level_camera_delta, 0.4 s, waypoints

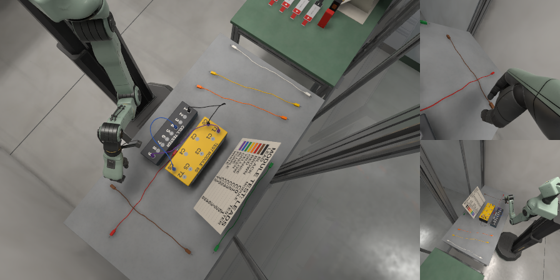R -381 1152 114, -4 100 1, -22 0 -98, 16, tips 19 31 148, 21 80 150, 8 53 90, -13 48 79. Base. Camera 1289, 0 98 22, 100 0 0

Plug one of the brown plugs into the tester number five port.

R453531464516529539501t500500500i500500500m500500499r500500500 B500500500
